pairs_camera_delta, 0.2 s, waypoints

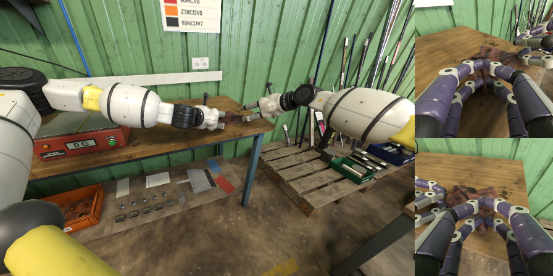R 234 -151 873, -51 5 86, 81 -31 50, 0, tips 29 -7 235, 29 11 236, -29 12 236, -29 -12 236. L 56 -116 855, 44 -10 89, 88 25 -40, 0, tips 29 9 236, 29 -12 236, -29 -11 235, -29 14 236. Camera 1259, 0 -85 -53

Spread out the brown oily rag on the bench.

R: position x=+0 y=-10 z=-6 rotation rx=+0.1 ry=+0.0 rz=+0.0 thumb thumb_x=+0 thumb_y=+28 thumb_z=-15 index index_x=+0 index_y=-41 index_z=-23 middle middle_x=+0 middle_y=-38 middle_z=-21 ring ring_x=+0 ring_y=+40 ring_z=-22 | L: position x=+0 y=-8 z=-5 rotation rx=-0.1 ry=-0.1 rz=+0.1 thumb thumb_x=+0 thumb_y=-29 thumb_z=-15 index index_x=+0 index_y=+40 index_z=-22 middle middle_x=+0 middle_y=+37 middle_z=-20 ring ring_x=+0 ring_y=-41 ring_z=-21
